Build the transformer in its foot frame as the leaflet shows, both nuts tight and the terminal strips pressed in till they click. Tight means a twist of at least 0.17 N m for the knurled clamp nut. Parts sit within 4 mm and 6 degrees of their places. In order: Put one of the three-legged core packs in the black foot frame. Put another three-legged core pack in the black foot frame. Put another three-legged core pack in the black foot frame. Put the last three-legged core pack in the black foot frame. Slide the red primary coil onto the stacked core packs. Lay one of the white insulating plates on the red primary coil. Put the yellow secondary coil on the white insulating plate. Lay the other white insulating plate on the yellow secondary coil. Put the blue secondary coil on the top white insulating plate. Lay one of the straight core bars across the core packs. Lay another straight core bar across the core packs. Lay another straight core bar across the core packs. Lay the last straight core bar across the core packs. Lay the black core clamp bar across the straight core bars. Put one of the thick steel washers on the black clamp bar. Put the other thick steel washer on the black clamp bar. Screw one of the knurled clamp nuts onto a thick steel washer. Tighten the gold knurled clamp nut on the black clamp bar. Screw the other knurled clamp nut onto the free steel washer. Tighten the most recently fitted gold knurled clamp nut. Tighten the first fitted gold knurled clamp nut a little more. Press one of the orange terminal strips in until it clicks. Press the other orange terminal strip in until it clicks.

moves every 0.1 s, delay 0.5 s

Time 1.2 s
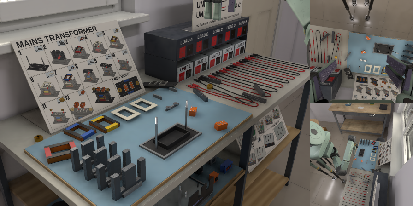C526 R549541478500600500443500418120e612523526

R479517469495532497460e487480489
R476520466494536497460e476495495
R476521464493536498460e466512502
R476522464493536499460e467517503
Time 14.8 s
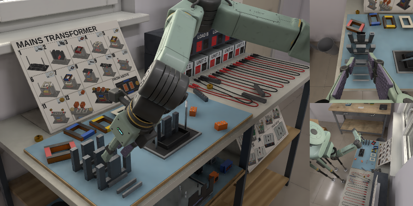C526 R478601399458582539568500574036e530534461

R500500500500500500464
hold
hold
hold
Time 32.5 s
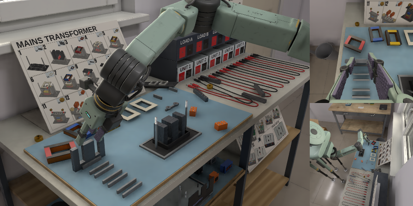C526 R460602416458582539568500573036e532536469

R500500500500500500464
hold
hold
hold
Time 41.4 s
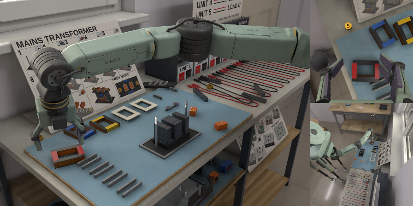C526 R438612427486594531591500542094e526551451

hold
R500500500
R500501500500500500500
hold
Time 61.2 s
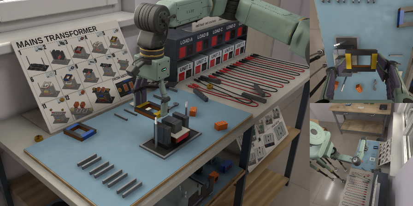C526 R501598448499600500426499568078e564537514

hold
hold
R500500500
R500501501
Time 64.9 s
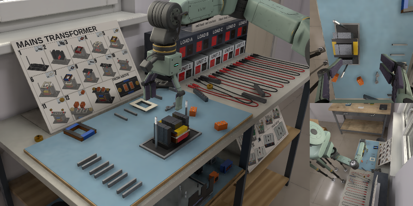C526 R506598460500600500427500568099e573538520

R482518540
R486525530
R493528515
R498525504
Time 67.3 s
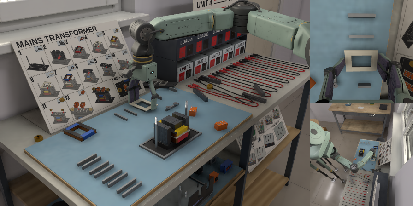C526 R491618498500600500427500568084e578551524

R503478488
R503480480
R505482468
R507483459
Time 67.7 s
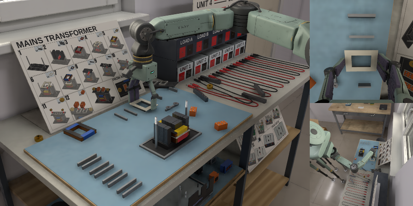C526 R491618497500600500426500568083e578551524

R510483455
R511483453
R512482453
R513483452499500499500
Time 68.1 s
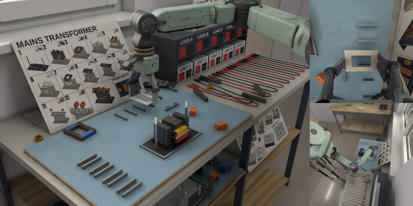C526 R493609491499600500427499568083e578547524

R516486455e487494491
R521491456
R525499461
R526508470
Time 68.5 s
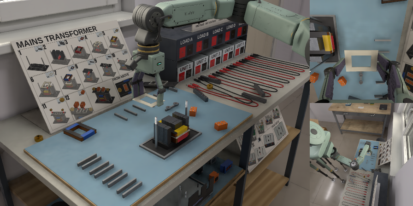C526 R497602471499600501427499568083e574542521

R521514480
R515517486
R507512493
hold
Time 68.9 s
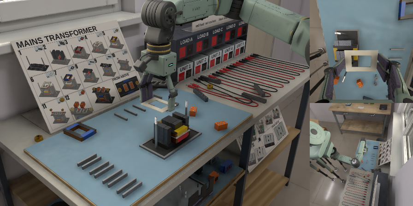C526 R505596451500600500427499568083e568538517

hold
hold
hold
R499501501500500501500
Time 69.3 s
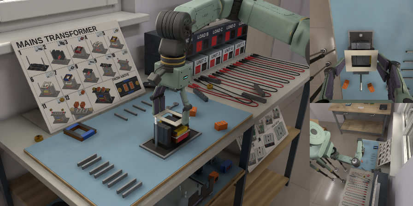C526 R513602443500600500427500568083e567539516

hold
R499502501
R499502500
R500502500
R501502500
R500503500
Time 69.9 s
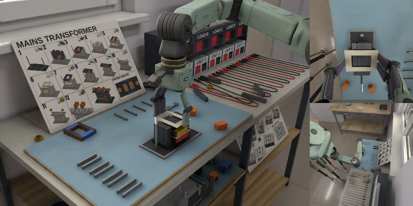C526 R513603443499600500427500568083e567539516

hold
R500501500
hold
hold
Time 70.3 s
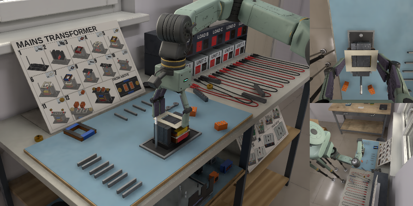C526 R513603444499600500427500568083e567540517

hold
R500505500
R500510499
R500508499
R500502500500500500514
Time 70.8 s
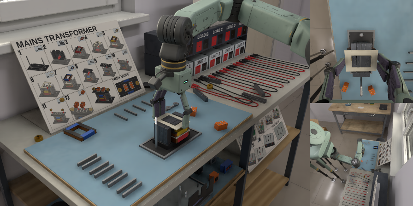C526 R513604444499600500427500568083e567540517

R500500500500500500509
hold
hold
R500498500
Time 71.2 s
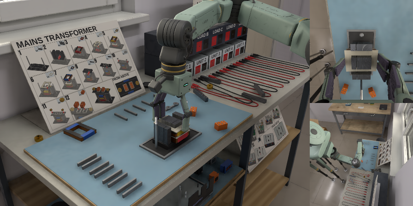C526 R513607443499600500427500568083e566541517

R500489501
R499479501
R491475502499500501500
R481478504499499501505
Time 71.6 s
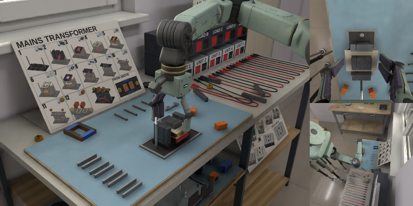C526 R513607443499600500427500568092e566541517

R465489508498498502500
R453500510497497502500
R446507510497497502497
R447509508497497503500
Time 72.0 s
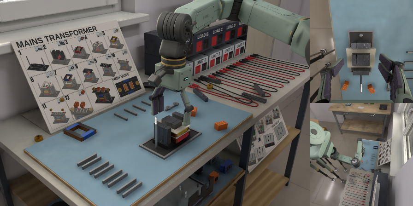C526 R512601444499600500427499568092e567539517

R446510507497497504500
R447511507497498504500
R448511508498498503500
R449509510498498503500
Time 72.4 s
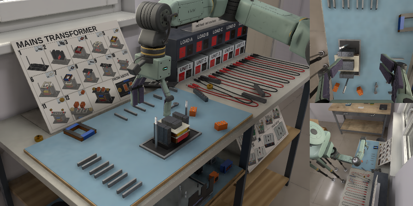C526 R496597447497600496424500565097e563539514

R451510509497497504500
R451512508497497504500
R458515505498498503500
R468516503
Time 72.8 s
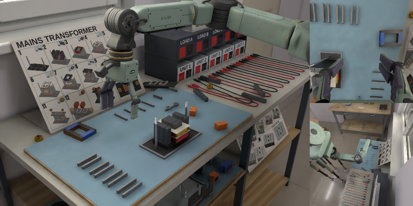C526 R473602450494599491422501563095e554544507

R480519501
R488520499
R494513499
hold
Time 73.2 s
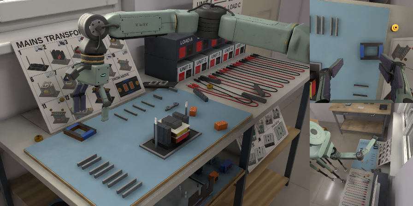C526 R453606454491599486419501559095e544549497

hold
R501504501
R501509502
R501511502
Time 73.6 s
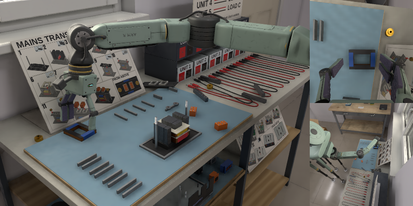C526 R445614454490599486419501559095e538554488

R501509501
R500506500
hold
hold
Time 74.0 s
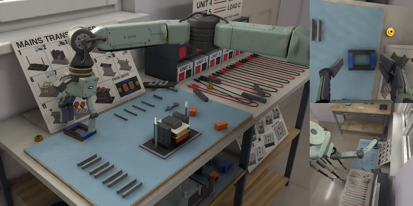C526 R445615454490599486419500559095e538555488

hold
R501500500500500500460
R500500500500500500460
R500500500500500500460
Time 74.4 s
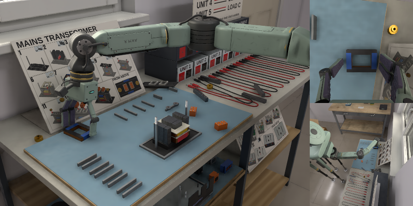C526 R445618455490599486419500559095e538556489

R500500499500500500460
R500500500500500500460
R500500500500500500490
R500500500500500500490
R500500500500500500490
hold
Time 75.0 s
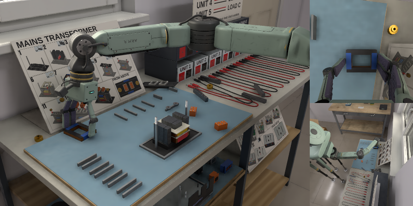C526 R445618455490599486419500559082e538557489

hold
R502495500
R504485500
R510478500
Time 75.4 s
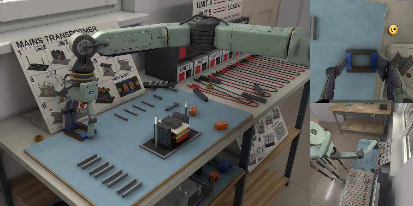C526 R445618455490599486419500559079e538556489

R519479500
R528483501
R536483501499502499500
R543481501499503499500
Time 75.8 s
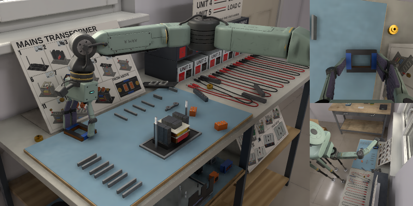C526 R445618455490599486419500559079e538556489

R548480500499503499500e531493532
R550481499500502499500e533492530
R549483499500502499500
R548483499499502499500
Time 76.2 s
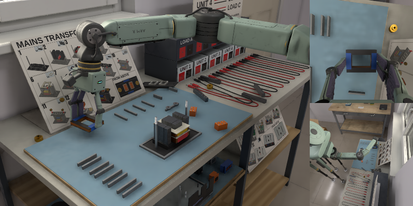C526 R453610455489598487419499559078e544552497

R548483498499503499500
R551485496
R552489491500502498500
R547496486500502498500
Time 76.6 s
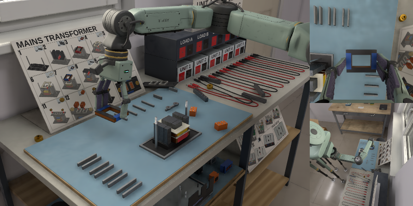C526 R473602455488598487422499563078e557548510

R538505479500502499500
R526512479499502499500
R517515485
R509512492
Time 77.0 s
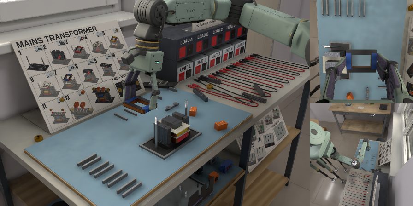C526 R494595454487598487424499565078e571543520

R504506496
hold
hold
hold
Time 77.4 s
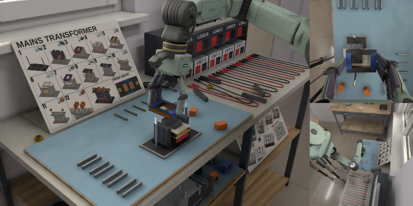C526 R510596446488598488427499568078e576541522

R500500500
R501501500
R502502500501500500500
R501503501
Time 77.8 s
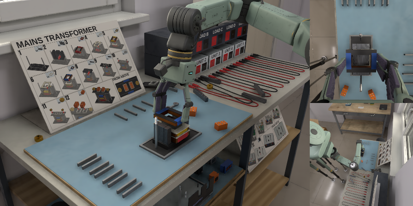C526 R513600444488598487427500568078e576543523

R500503500
R500503500
R500502500
R500502500
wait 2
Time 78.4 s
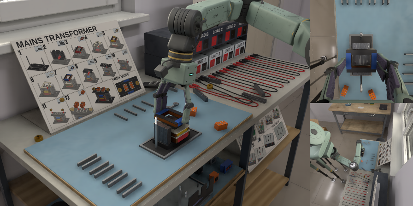C526 R513601444488599488427500568078e576543523

R500500500
hold
hold
R500504500
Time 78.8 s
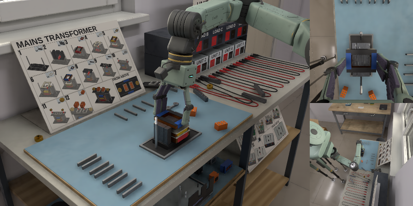C526 R513602444489599488427500568078e576543523

R500508500
R500506499
R500502499499500501514
R500501500500500500510
R500500500500500500500
R500500500
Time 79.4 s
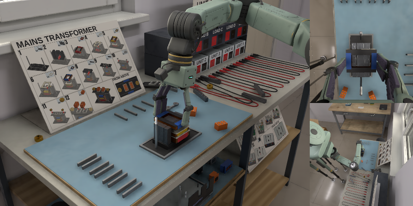C526 R513603444488599488427500568078e576544523

R500498501
R497490504
R493482507500502500500
R487482512501510499500
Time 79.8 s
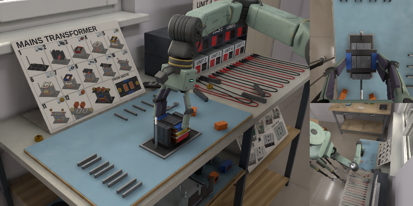C526 R513605444488598487427500568083e576545523

R481486519501519498460
R484493530501525498460e506494502
R492499541501527498460
R505502543501531498460
